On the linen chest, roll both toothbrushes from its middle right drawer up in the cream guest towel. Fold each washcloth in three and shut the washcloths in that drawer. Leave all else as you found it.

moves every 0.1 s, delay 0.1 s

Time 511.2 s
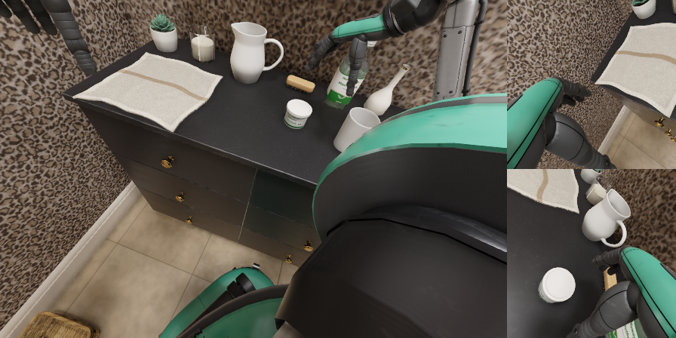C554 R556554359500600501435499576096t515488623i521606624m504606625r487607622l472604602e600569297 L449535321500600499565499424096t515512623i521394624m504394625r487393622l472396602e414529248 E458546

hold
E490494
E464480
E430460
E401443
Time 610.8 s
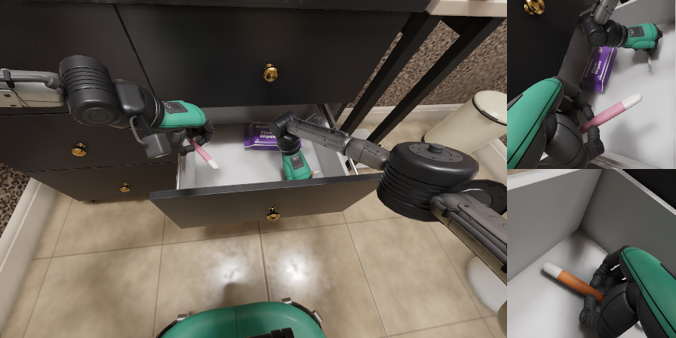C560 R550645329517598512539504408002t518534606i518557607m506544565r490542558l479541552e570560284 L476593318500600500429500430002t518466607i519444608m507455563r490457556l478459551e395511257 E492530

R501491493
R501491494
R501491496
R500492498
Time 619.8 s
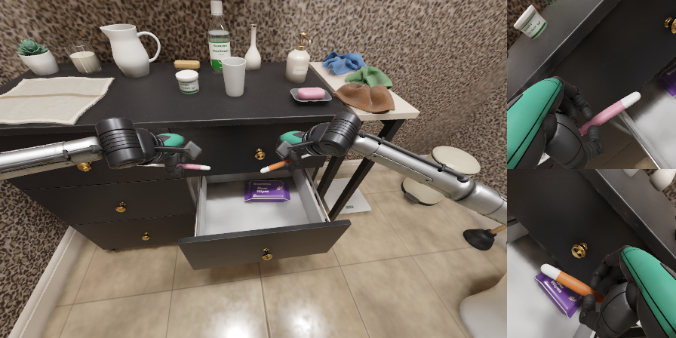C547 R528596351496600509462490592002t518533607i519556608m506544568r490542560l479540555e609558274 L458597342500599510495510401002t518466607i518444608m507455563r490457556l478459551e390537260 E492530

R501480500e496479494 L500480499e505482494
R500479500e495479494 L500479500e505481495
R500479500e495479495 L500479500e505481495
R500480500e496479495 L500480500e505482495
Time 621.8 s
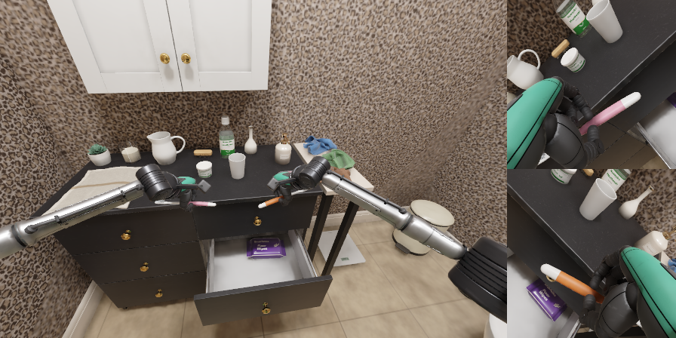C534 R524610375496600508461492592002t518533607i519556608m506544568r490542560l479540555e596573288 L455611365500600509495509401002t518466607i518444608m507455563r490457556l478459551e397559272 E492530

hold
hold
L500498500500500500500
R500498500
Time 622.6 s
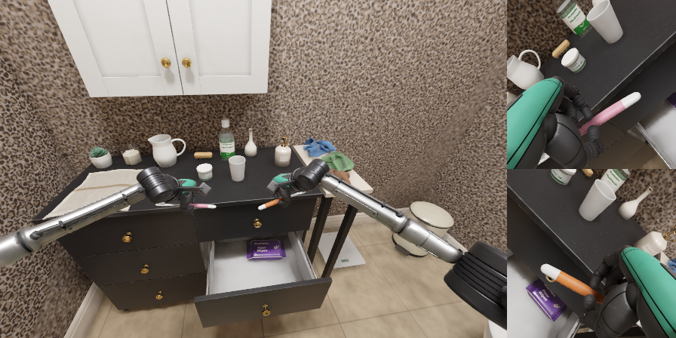C534 R524611376497600508461492592002t518533607i519556608m506544568r490542560l479540555e595574289 L455612366500600509495509401002t518466607i518444608m507455563r490457556l478459551e398562272 E492530

B525510500
B531512500
B535514500
B536515500
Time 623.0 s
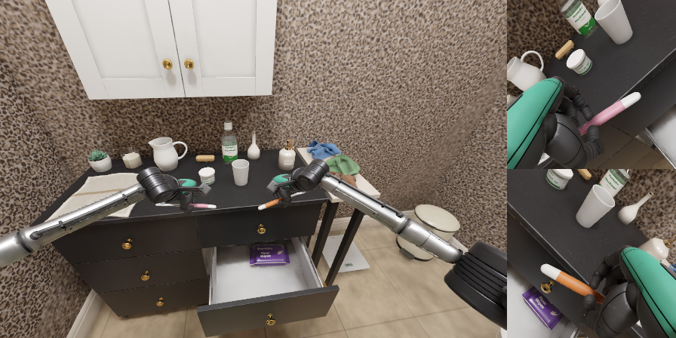C534 R524611375497600508461492592002t518533607i519556608m506544568r490542560l479540555e595574288 L455612366500600509495509401002t518466607i518444608m507455563r490457556l478459551e398562271 E492530

Rt501503498i500498499 B535514500
B533513499
B529511500
B522508500
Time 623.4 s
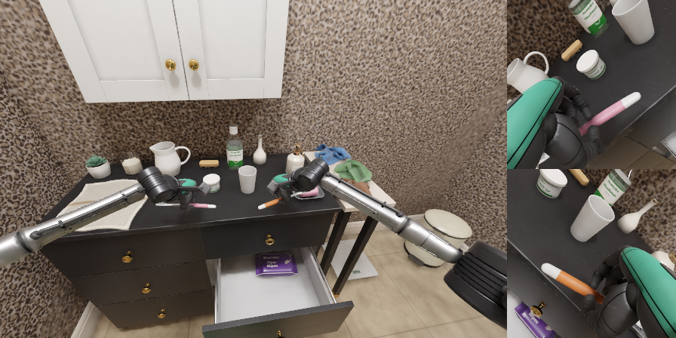C534 R524612375497600507461492592002t518534607i519556608m506544568r490542560l479540555e595574288 L455612365500600509495509400002t518466607i518444608m507455563r490457556l478459551e398562271 E492530

Lt498496498 B514506500
B507504500
B502509500
B501521500
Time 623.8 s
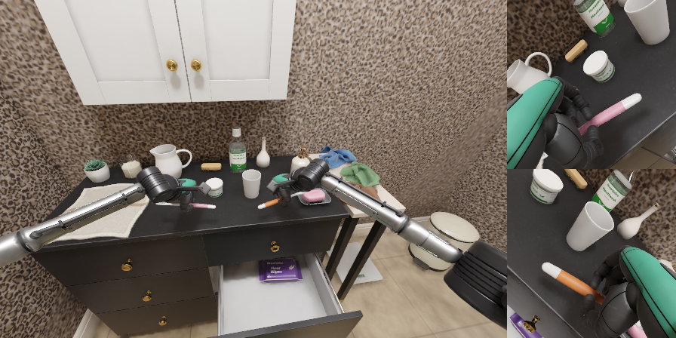C534 R524612375497600507461492592002t518534607i519556608m506544568r490542560l479540555e595574287 L455612365500600509495509400002t517466606i518443608m507455563r490457556l478459551e398562270 E492530

B501536500
B502545500
B502548500
B502544500
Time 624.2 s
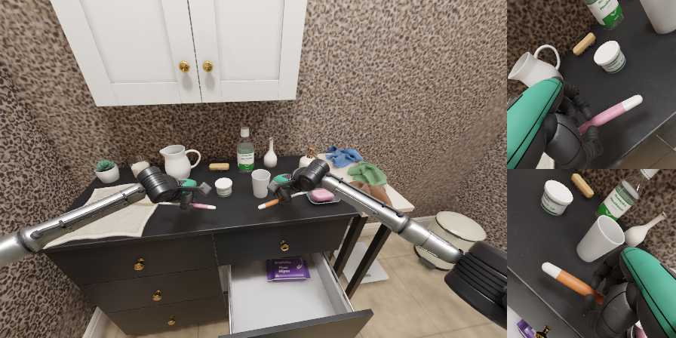C534 R524612375496600508462492592002t518534607i519556608m506544568r490542560l479540555e594574288 L454612365500600509495509401002t517466606i518443608m507455563r490457556l478459551e397562271 E492530

B501533500
B500517500
hold
B500501500
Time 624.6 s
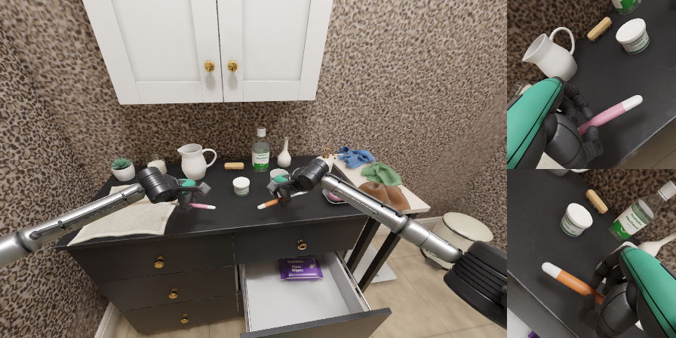C534 R524611375497600508461492592002t518534607i519556608m506544568r490542560l479540555e597574289 L455612366501600509495509401002t517466606i518443608m507455563r490457556l478459551e400562271 E492530

B500502500
B500503500
B500504500
B501505500
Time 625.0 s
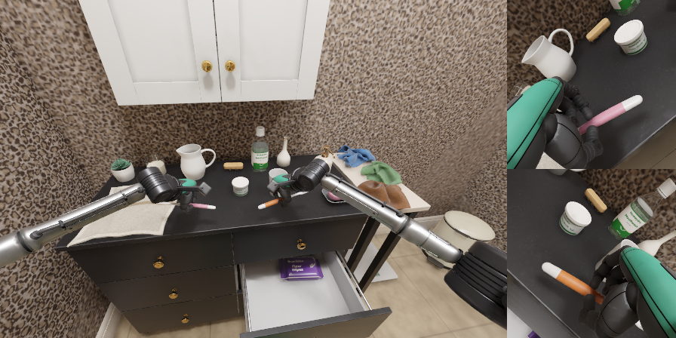C534 R524612375496600508462492592002t518534607i519556608m506544568r490542560l479540555e594574288 L455612365500600509495509400002t517466606i518443608m507455563r490457556l478459551e397562271 E492530

B500506500
B500506500
B500507500
B501508500
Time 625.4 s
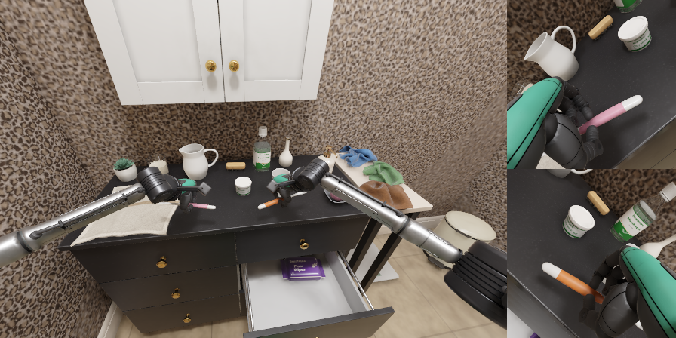C534 R524612375496600508461492592002t518534607i519556608m506544568r490542560l479540555e594574288 L455612365500600509495509400002t517466606i518443608m507455563r490457556l478459551e398562271 E492530

B500509500
B500509500
Lt501496499 B500510500
B501510500
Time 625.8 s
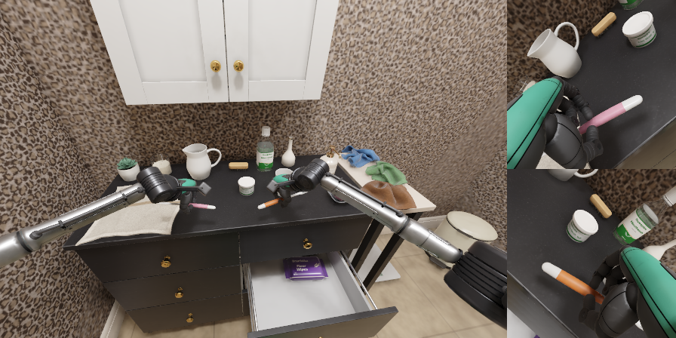C534 R524611375497600508461492592002t518534607i519556608m506544568r490542560l479540555e595574288 L455612365500600509495509400002t517466606i518443608m507455563r490457556l478459551e398562271 E492530

B501511500
B501511500
B500511500
B500511501
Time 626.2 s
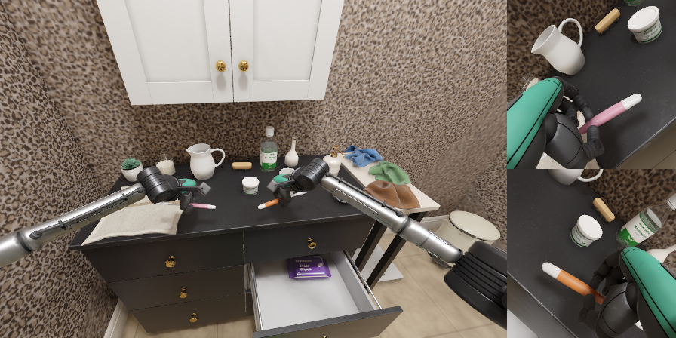C534 R524611375497600508461492592002t518534607i519556608m506544568r490542560l479540555e595574288 L455612365500600509495509401002t518466607i518443608m507455563r490457556l478459551e398562271 E492530

B500512500
B501512500
B501511500
Rt499503498 B501510500
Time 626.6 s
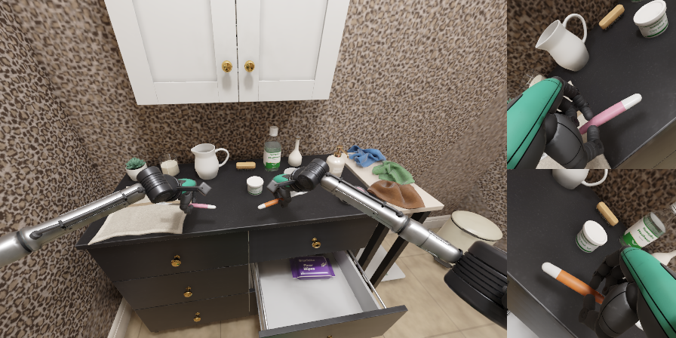C534 R524611375497600508461492592002t518534607i519556608m506544568r490542560l479540555e595574288 L455612366500600509495509401002t518466607i518443608m507455563r490457556l478459551e398562271 E492530

B500510500
B500510500
B500510500
B501509500
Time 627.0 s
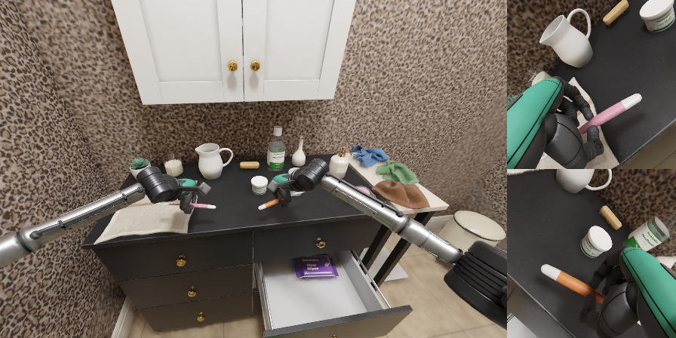C534 R524611375497600508461492592002t518534607i519557608m506544568r490542560l479540555e595574288 L455612365500600509495509401002t518466607i518443608m507455563r490457556l478459551e398562271 E492530

B500509500
B500508500
B500507500
B501506500
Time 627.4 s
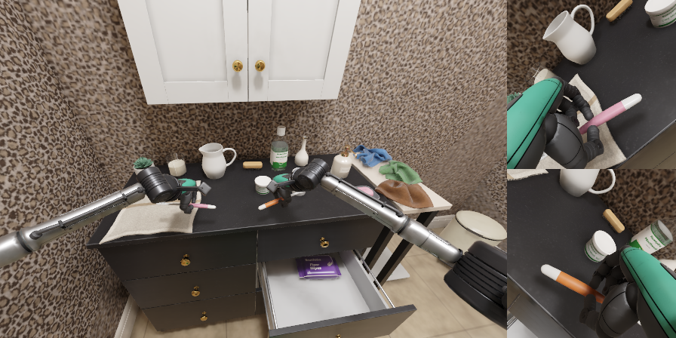C534 R524611375497600508461492592002t518534606i519557608m506544568r490542560l479540555e595574288 L455612365500600509495509400002t518466607i518443608m507455563r490457556l478459551e398562271 E492530

B500505500
B500504500
B500504500
hold
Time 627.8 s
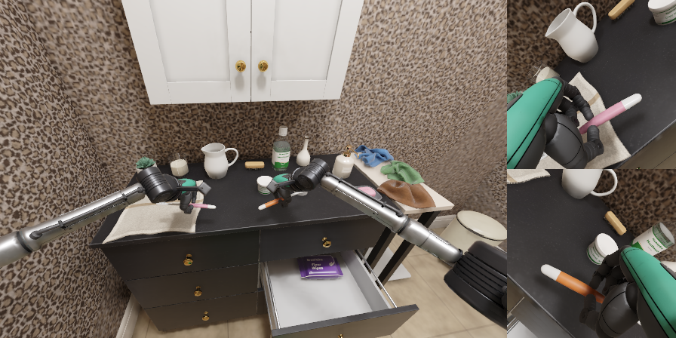C534 R524611375497600508461492592002t518534606i519557608m506544568r490542560l479540555e595574288 L455612365500600509495509401002t518466607i518443608m507455563r490457556l478459551e398562271 E492530

hold
hold
hold
hold
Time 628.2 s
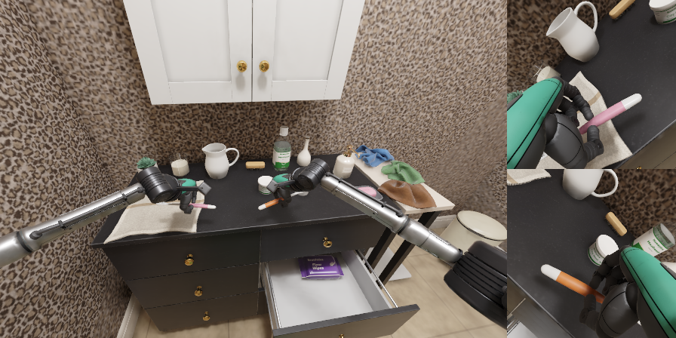C534 R524611375497600508461492592002t518534606i519557608m506544568r490542560l479540555e595574288 L455612365500600509495509401002t518466607i518443608m507455563r490457556l478459551e398562271 E492530

hold
hold
hold
hold
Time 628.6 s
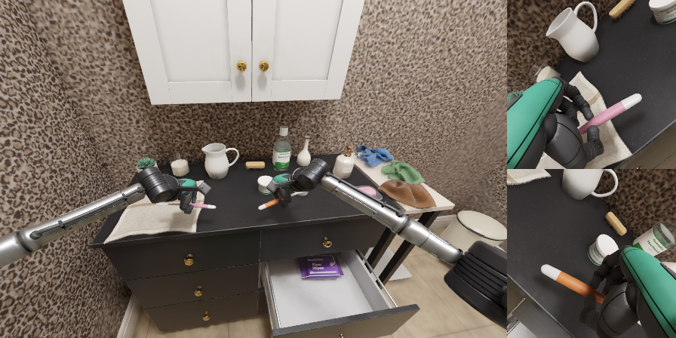C534 R524611375497600508461492592002t518534606i519557608m506544568r490542560l479540555e595574288 L455612365500600509495509401002t518466607i518443608m507455563r490457556l478459551e398562271 E492530

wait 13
E509511
E531535
E558566
Rt500502499i500496498 E577587
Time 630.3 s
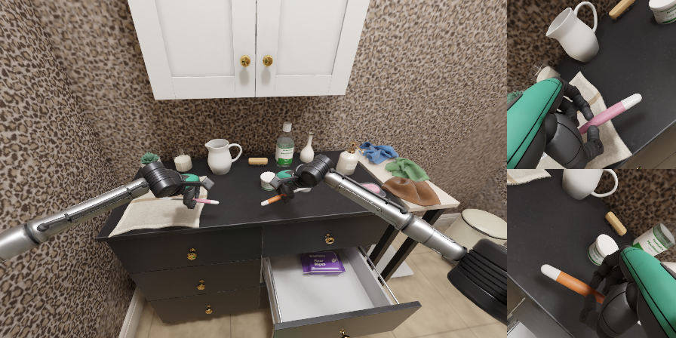C536 R529611375497600508465492593002t518534606i519557608m506544568r490542560l479540555e597573285 L459611367501600509492509401002t518466607i518443608m507455563r490457556l478459551e399561275 E494532

E577588
E557566
hold
hold
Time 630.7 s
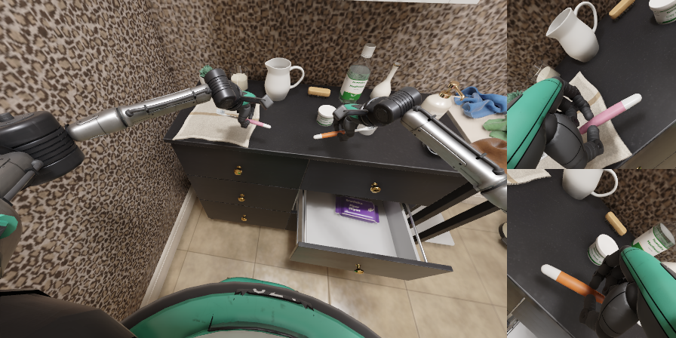C556 R571605364499600508494492599002t518534607i519556608m506544568r490542560l479540555e609567259 L502605378503600508463509408002t518466607i518443608m507455563r490457556l478459551e417555307 E511552

hold
hold
hold
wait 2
R501500497 L501500498 B501500501
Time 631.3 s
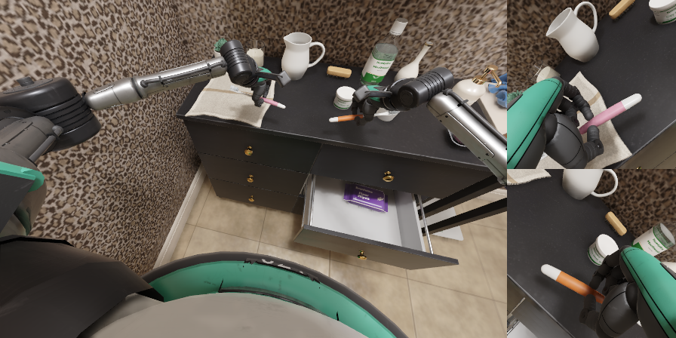C559 R577604362500600508498492600002t518534607i519556608m506544568r490542560l479540555e610567255 L509604378504600508459509409002t518466607i518443608m507455563r490457556l478459551e421554312 E514555

R502500493500501500500 L503500495500501500500 B504500503
R504499488 L505500491 B508500506
R505500486500502500500 L506500490500502500500 B511500508
R505501485 L506500490 B512500509
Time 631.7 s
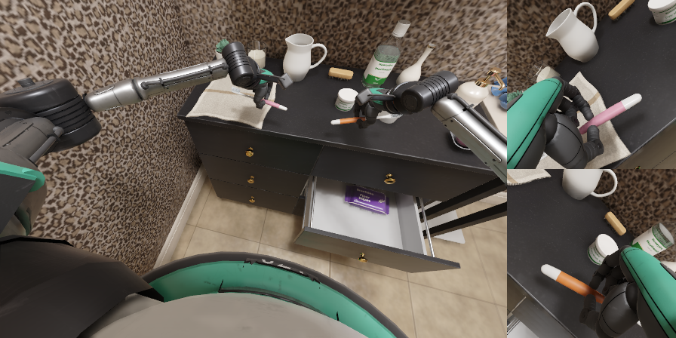C559 R578603358500600509500491600002t518534607i519556608m506544568r490542560l479540555e612566252 L510604376504600508458509410002t518466607i518443608m507455563r490457556l478459551e421554312 E514555

R504501486 L505500490500502500500 B512500509
R504499488500501500500 L504500490 B510500507
R502499492 L503499493 B506500505
R501499495 L502499496
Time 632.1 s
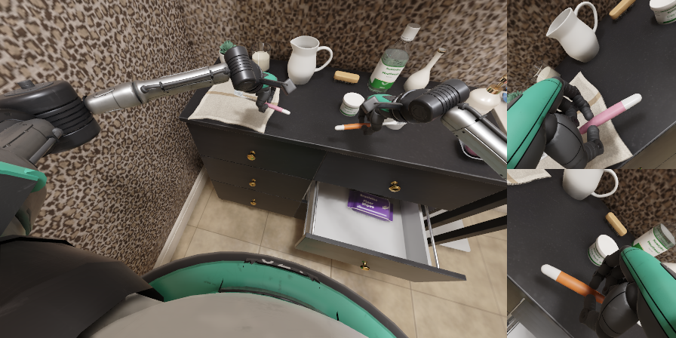C559 R580604353500600509502491600002t518534607i519556608m506544568r490542560l479540555e615566246 L512604372504600508456509411002t518466607i518443608m507455563r490457556l478459551e420555311 E514555

R500498496 L501499497
R500498496500501500500 L501499497500501500500 B502500501
R501500496 L501499496 B503500502
R502501496 L502500497 B504500503
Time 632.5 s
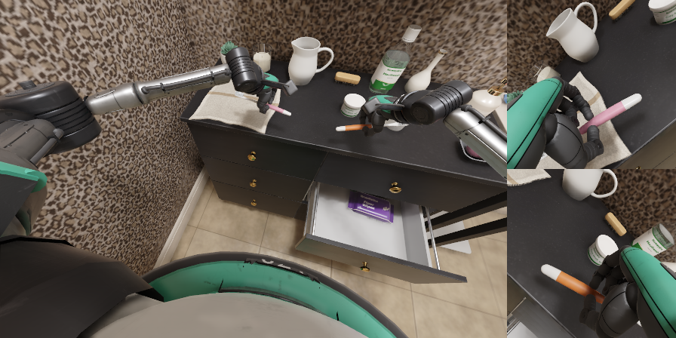C559 R580603352500600509502491600002t518534607i519556608m506544568r490542560l479540555e615566246 L513604371504600508455509411002t518466607i518443608m507455563r490457556l478459551e421555312 E514555

R502501494 L502501496 B505500503
R502499491500501500500 L503500494500501500500 B506500504
R503499490 L503500492 B507500505
R503499489499501500500 L504500491500502500500t499496498i502507495 B507500506
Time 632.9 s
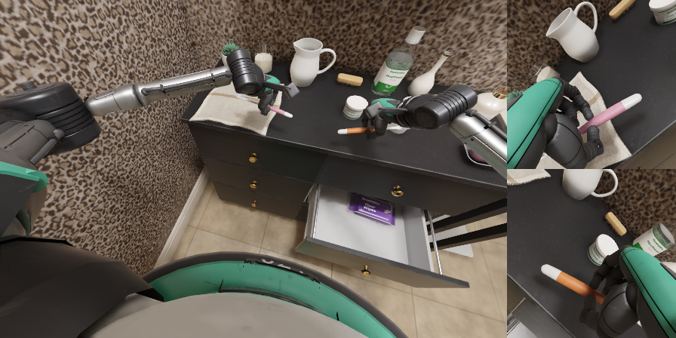C559 R581604348500600509504491600002t518534607i519556608m506544568r490542560l479540555e616565242 L514604369504600508454509412002t518466607i518443608m507455563r490457556l478459551e421555311 E514555

R502500488499501500500 L504500491 B508500507
R503500487500502500500 L504500491500501500500 B509500507
R504499487 L505499490500501500500 B510500507
R504500486500502501500 L505500490500502500500 B510500508
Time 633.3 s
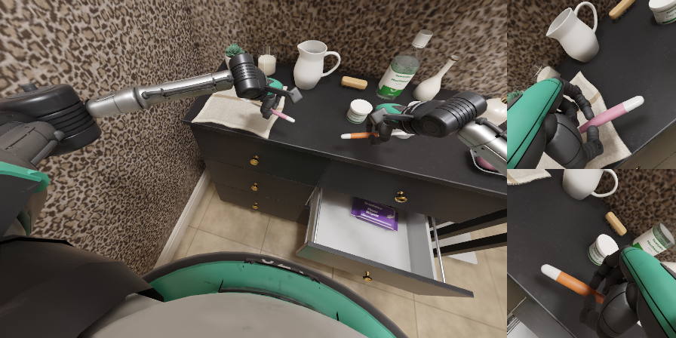C559 R582604343501600509506491599002t518534607i519556608m506544568r490542560l479540555e619564238 L515604365504600508453509412002t517466606i520443608m507455563r490457556l478459551e420556311 E514555

R504500485 L505500489500502500500 B511500508
R503500484499502500500 L505499488500502500500 B511500508
R504499484 L505499488 B511501508
R503500484500501500500 L505500488500502500500 B511501509
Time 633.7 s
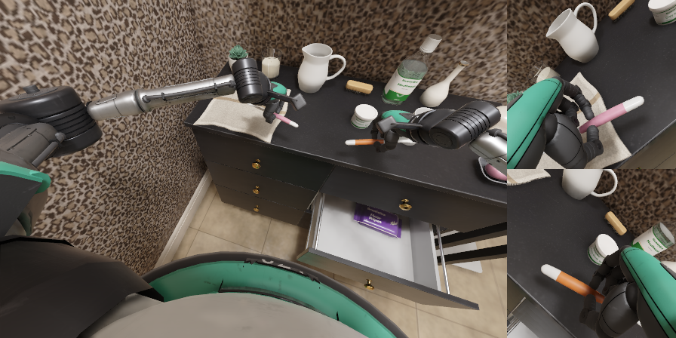C559 R584604337500600508508492599002t518534607i519556608m506544568r490542560l479540555e621561232 L518604360505600508450509414002t517466606i520443608m507455563r490457556l478459551e420557311 E514555

R503499484500502500500 L505500488 B512500509
R503500484 L505500488499502500500 B511500509
R504499485500502500500 L505500488e501498501 B511500508
R503500485 L504500489500501500500 B510500508
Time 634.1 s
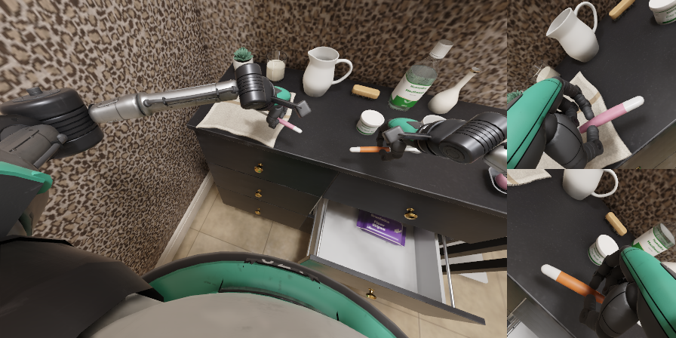C559 R585604330501600508510492599002t518534607i519556608m506544568r490542560l479540555e623558226 L520604355505600507448509415002t517466606i520443608m507455563r490457556l478459551e421557310 E514555

R502499486500501500500 L503499490501501500500 B510500507
R503500486499501500500 L504500489500502500500 B509500507
R503499487499502500500 L503499490 B509500507
R502500489 L503500491 B508500506
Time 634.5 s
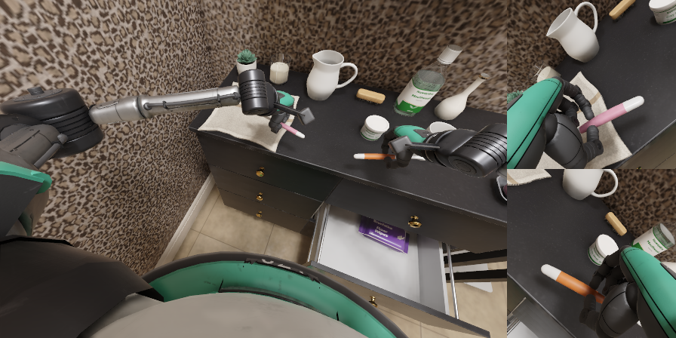C559 R586604325501600508512492599002t518534607i519556608m506544568r490542560l479540555e625553221 L521604351505600508446509416002t517466606i520443608m507455563r490457556l478459551e421557311 E514555

R501499490500501500500 L503500492500501500500 B508500505
R501499491 L503500493 B507500505
R501500492500501500500 L502499494500501500500 B506500504
R501500493 L502499495500501500500 B504500503
